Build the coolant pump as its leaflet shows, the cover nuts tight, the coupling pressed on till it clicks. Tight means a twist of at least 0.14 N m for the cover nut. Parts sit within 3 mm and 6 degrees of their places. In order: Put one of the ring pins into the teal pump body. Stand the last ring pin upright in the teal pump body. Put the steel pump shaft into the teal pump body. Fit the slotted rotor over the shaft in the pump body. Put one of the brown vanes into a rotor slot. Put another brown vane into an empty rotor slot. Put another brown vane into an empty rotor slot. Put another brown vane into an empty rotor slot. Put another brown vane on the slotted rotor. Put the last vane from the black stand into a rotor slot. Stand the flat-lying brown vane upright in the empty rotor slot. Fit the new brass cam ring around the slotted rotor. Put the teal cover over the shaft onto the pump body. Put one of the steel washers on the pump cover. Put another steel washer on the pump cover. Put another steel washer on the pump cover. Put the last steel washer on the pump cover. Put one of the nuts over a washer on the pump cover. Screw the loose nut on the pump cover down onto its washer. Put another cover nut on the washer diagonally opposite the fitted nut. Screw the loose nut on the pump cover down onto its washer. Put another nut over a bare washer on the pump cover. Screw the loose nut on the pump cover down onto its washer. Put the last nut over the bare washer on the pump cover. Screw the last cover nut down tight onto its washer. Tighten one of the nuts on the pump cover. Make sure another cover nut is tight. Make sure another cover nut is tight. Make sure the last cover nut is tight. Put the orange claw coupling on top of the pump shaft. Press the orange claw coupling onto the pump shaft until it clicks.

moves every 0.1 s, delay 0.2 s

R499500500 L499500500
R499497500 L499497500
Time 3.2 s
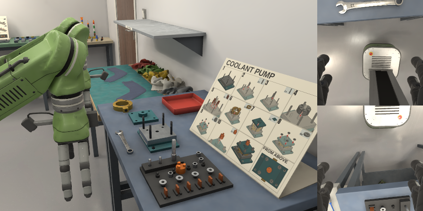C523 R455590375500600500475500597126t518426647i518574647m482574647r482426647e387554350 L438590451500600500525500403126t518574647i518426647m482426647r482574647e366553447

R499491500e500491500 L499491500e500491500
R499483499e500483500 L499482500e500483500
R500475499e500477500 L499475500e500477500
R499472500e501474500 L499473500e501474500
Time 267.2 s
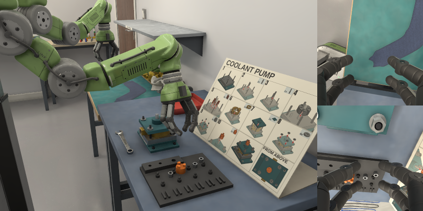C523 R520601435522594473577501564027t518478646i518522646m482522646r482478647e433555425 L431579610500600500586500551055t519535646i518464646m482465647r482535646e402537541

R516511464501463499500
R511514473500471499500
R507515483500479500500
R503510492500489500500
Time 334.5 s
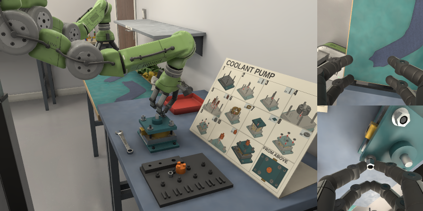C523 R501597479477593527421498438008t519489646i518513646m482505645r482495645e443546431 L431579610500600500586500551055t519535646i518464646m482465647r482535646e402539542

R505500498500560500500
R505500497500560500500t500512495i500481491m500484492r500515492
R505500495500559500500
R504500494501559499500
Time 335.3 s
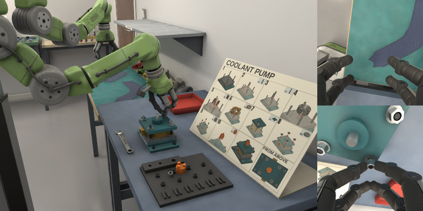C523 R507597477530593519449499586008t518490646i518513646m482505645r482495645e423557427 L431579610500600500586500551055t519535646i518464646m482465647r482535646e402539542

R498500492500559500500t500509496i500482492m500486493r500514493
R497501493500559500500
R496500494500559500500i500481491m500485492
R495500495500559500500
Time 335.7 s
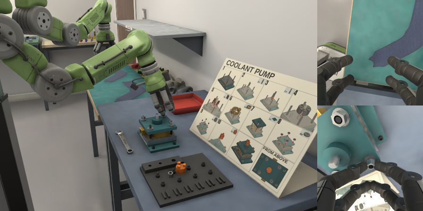C523 R507597474535593491531498595008t518490646i518514646m482505645r482495645e427555434 L431579610500600500586500551055t519535646i518464646m482465647r482535646e402539542

R494500495500559500500
R494500497500559500500
R494500498500555500500
R495499498500535500500t501511495i500481491m500484492r500515492
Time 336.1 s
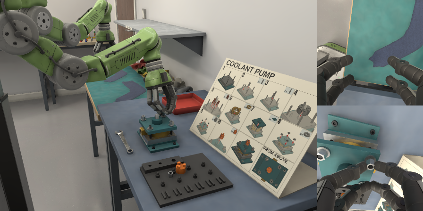C523 R504597472516593468592498539008t518489646i518513646m482505645r482495645e437549443 L431579610500600500586500551055t519535646i518464646m482465647r482535646e402539541

hold
Rt500510496i499483493m500486493r500513493
Rt500511495i499481492m500484492r500515492
R499500499500500500500t500509496i500484494m500487494r500512494
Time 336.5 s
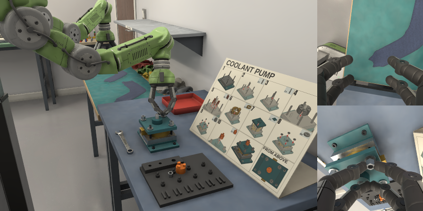C523 R503597472501593464600498498008t519489646i518513646m482505645r482495645e442546446 L431579610500600500586500551055t519535646i518464646m482465647r482535646e402539541

R499499499t500503499i500494498m500495498r500504498
R499499498500499500500t500499500i500500499m500501500r500499500
R500500498500493500500t500498500i500501500m500501500r500499500
R501500498500485500500t500498500i500501500m500502500r500499500
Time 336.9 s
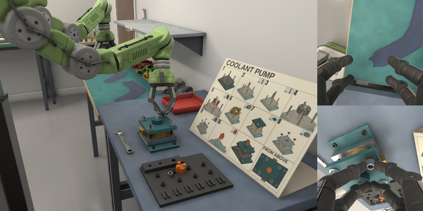C523 R503597472501593464600498498009t519489646i518514646m482506645r482494645e442546446 L431579610500600500586500551055t519535646i518464646m482465647r482535646e402539541

R501500499500474500500t500498500i500502500m500502500r500498500
R502499500500465500500t500496500i500505500m500506500r500494500
R503499500500455501500t500495500m500508500r500492500
R504499501499447500500t500497500i500504500m500508501r500492501
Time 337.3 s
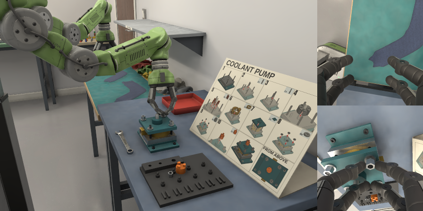C523 R504598472511593465597498525014t519486646i518516646m482508646r482492645e437549443 L431579610500600500586500551055t519535646i518464646m482465647r482535646e402539542

R504499502499443499500i500501500
R503500504499443500500i500498500m500503501r500497501
R502499504500443500500
R501500504500443499500m500501500
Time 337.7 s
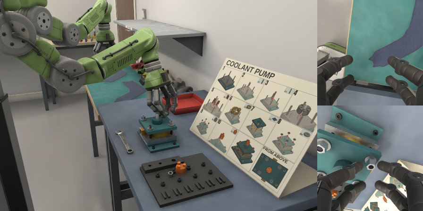C523 R506597474532593481553499585021t519482646i518520646m482516646r482484646e428555435 L431579610500600500586500551055t519535646i518464646m482465647r482535646e402538542

R499500504500443499500r500499500
R498499505500443499500
R497499504500443499500
R496500502500443500500
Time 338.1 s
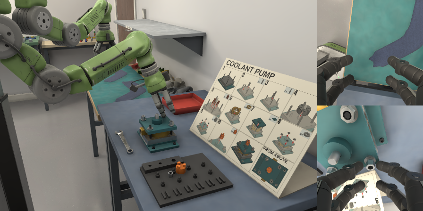C523 R507597477536593510474500597019t519482646i518517646m482517647r482483646e422557427 L431579610500600500586500551055t519535646i518464646m482465647r482535646e402538542

R496499502500442500500
R496499502501442500500
R495499500501442500500
R495499499500442500500
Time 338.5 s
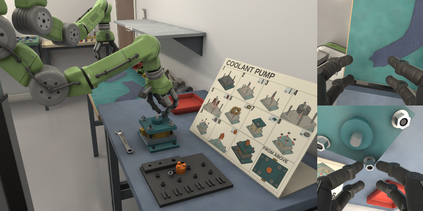C523 R505597479517593533411500546019t519482646i518517646m482517646r482482646e427556426 L431579610500600500586500551055t519535646i518464646m482465647r482535646e402539542

R494499498500442500500
R494499498500443500500
R495498497500443499500
R496498496500442499500
